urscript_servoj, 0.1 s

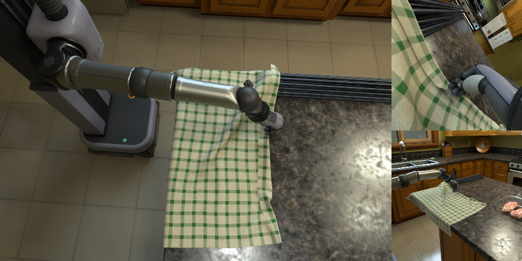R joints 105 13 23 18 -30 -50 3, 735 -264 926, 3 -6 -100, 99 -13 3, 0, tips 11 54 98, 18 39 104, 4 33 102, -11 38 102. Torso joints 661. Camera 519 -581 1767, -2 32 -95, 100 7 0
servoj([1.8373, 0.2286, 0.3978, 0.3102, -0.5262, -0.8732, 0.0482])
rq_move(255)
set_thumb([0.011, 0.054, 0.098])
set_index([0.018, 0.039, 0.104])
set_middle([0.004, 0.033, 0.102])
set_ring([-0.011, 0.038, 0.102])
set_torso([0.661])

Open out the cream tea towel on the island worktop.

servoj([1.8614, 0.2357, 0.3906, 0.3479, -0.5313, -0.8636, 0.0590])
set_thumb([0.017, 0.072, 0.085])
set_index([0.015, 0.021, 0.093])
set_middle([0.005, 0.028, 0.099])
